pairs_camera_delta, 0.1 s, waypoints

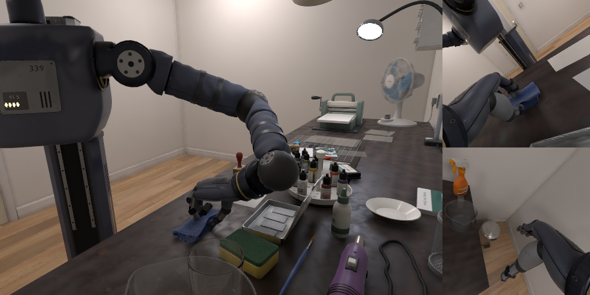R -262 -50 244, 3 96 27, 21 25 -94, 96, tips 15 -12 123, 21 106 124, 4 106 125, -13 107 122, -28 104 102. L -35 160 605, -29 86 42, 83 44 -33, 21, tips 15 -29 124, 23 -65 125, 6 -65 125, -10 -41 66, -22 -40 58. Camera 336, -3 -96 -27

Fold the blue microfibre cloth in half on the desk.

R: position x=+0 y=+1 z=+0 | L: position x=+11 y=-11 z=-10 rotation rx=-0.4 ry=+0.2 rz=-0.7 grip=+4 thumb thumb_x=-1 thumb_y=+4 thumb_z=+1 index index_x=+0 index_y=+1 index_z=+0 middle middle_x=+0 middle_y=+0 middle_z=+0 ring ring_x=+0 ring_y=+0 ring_z=+0 little little_x=+0 little_y=+0 little_z=+2
